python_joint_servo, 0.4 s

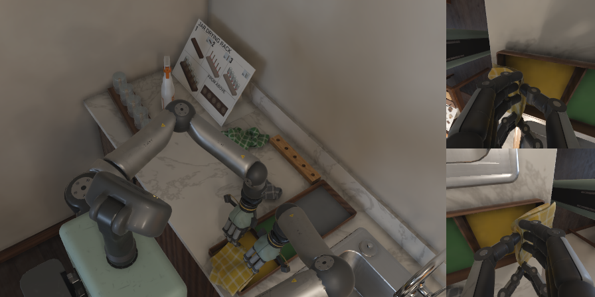R joints 112 16 -128 100 -51 33 -6, 459 -58 998, -29 12 -95, -96 0 29, 2, tips 0 -9 143, 23 6 145, 0 11 147, -23 8 146. L joints 101 20 -111 96 -69 27 -12, 459 50 999, -29 -11 -95, 96 0 -29, 1, tips 0 8 143, 23 -6 145, 0 -11 147, -23 -4 145. Torso joints 811. Base. Camera -74 -450 2320, 42 49 -76, 81 -58 8
right.servo_j([1.962, 0.280, -2.228, 1.747, -0.890, 0.584, -0.096])
right.gripper.move(0.002)
right.move_thumb(0.000, -0.009, 0.143)
right.move_index(0.023, 0.006, 0.145)
right.move_middle(0.000, 0.011, 0.147)
right.move_ring(-0.023, 0.008, 0.146)
left.servo_j([1.771, 0.341, -1.942, 1.680, -1.204, 0.466, -0.207])
left.gripper.move(0.001)
left.move_thumb(0.000, 0.008, 0.143)
left.move_index(0.023, -0.006, 0.145)
left.move_middle(0.000, -0.011, 0.147)
left.move_ring(-0.023, -0.004, 0.145)
torso.move(0.811)
base.move(0.000, 0.000, 0.000)

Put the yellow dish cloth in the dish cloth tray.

right.servo_j([1.883, 0.213, -2.236, 1.535, -0.955, 0.681, -0.226])
right.gripper.move(0.000)
right.move_thumb(0.000, -0.004, 0.142)
right.move_index(0.023, 0.005, 0.145)
right.move_middle(0.000, 0.006, 0.145)
right.move_ring(-0.023, 0.007, 0.145)
left.servo_j([1.741, 0.252, -2.001, 1.459, -1.221, 0.566, -0.338])
left.gripper.move(0.000)
left.move_thumb(0.000, 0.004, 0.142)
left.move_index(0.023, -0.006, 0.146)
left.move_middle(0.000, -0.006, 0.145)
torso.move(0.810)
